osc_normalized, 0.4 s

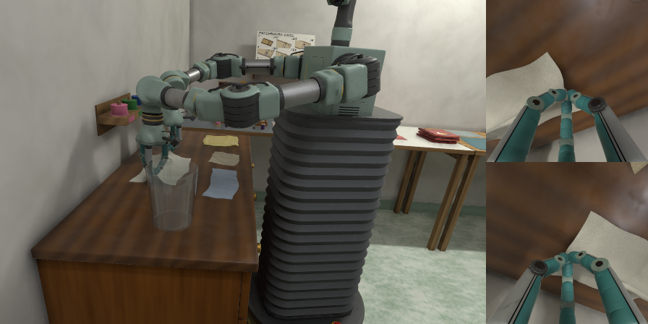R 600 -95 195, 4 -1 -100, 13 99 0, 2, tips 0 -5 148, 9 5 147, -10 7 148. L 632 148 197, 4 -1 -100, 12 99 0, 2, tips 0 8 149, 9 -5 149, -8 -6 149. Base. Camera 491 1032 565, -15 -93 -35, -99 13 7

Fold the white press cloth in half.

[0.092, -0.021, 0.271, -0.052, -0.372, -0.002, 0.99, 0.000, -0.010, 0.000, -0.026, -0.015, -0.001, -0.017, 0.014, -0.004, 0.093, 0.000, 0.267, -0.058, -0.364, 0.001, 1.00, 0.000, -0.055, -0.032, -0.059, 0.034, -0.037, 0.066, 0.039, -0.044, 0.000, 0.000, 0.000]
